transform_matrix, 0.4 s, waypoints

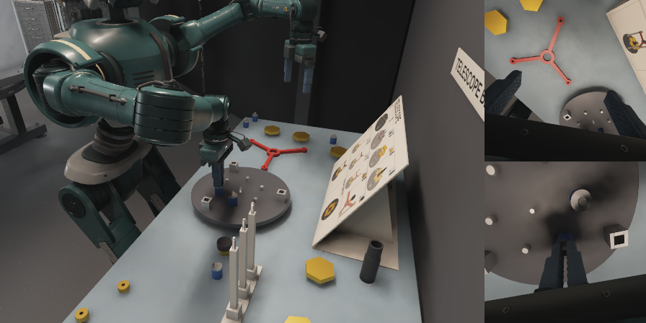R 310 -43 876, 2 -1 -100, 1 -100 1, 7. L 440 280 1069, 0 0 -100, 65 -76 0, 110. Base. Camera 622 -753 1382, -28 82 -50, 94 33 1
right matrix: 1.000 0.006 0.016 0.310 0.006 -1.000 -0.008 -0.043 0.015 0.008 -1.000 0.876; gripper: 0.007
left matrix: 0.763 0.646 -0.002 0.440 0.646 -0.763 -0.005 0.280 -0.004 0.002 -1.000 1.069; gripper: 0.110
base: 0.000 0.000 0.000

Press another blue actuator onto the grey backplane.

right matrix: 1.000 0.006 0.022 0.310 0.006 -1.000 -0.015 -0.043 0.022 0.015 -1.000 0.879; gripper: 0.026
left matrix: 0.763 0.646 -0.002 0.439 0.646 -0.763 -0.005 0.281 -0.004 0.002 -1.000 1.068
